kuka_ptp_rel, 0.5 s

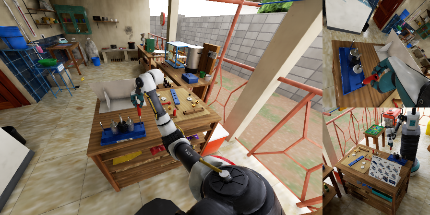R joints 47 21 101 36 -107 -9, 570 -302 1032, 0 0 -100, 93 37 0, 13, tips 15 31 124, 24 59 125, 6 59 124, -10 43 56, -22 42 51. Torso joints 320. Base. Head -40 36. Camera 87 -60 1432, 59 -52 -62, -64 -76 3

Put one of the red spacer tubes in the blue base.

PTP_REL {A1 -4.19, A2 0.62, A3 0.58, A4 0.54, A5 4.24, A6 -0.33}
GRIP(0.4)
SET_middle({middle_x -0.6, middle_y 1.0, middle_z 0.6})
